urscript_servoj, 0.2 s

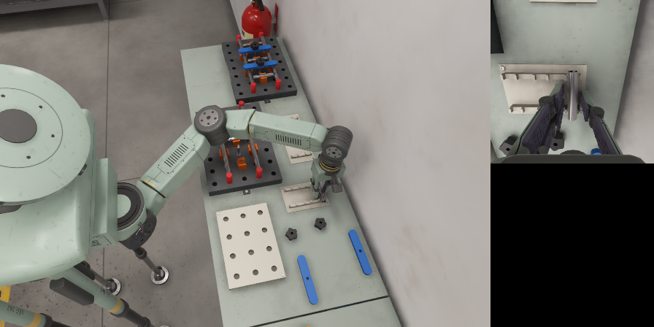R joints -45 102 83 79 79 99 54, 808 45 37, 0 0 -100, 100 0 0, 26. Torso joints 582. Base. Camera 462 -431 1006, 11 54 -84, 98 -20 0
servoj([-0.7822, 1.7818, 1.4497, 1.3720, 1.3812, 1.7278, 0.9496])
rq_move(200)
set_torso([0.582])
set_base([0.000, 0.000, 0.0000])

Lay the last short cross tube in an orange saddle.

rq_move(255)
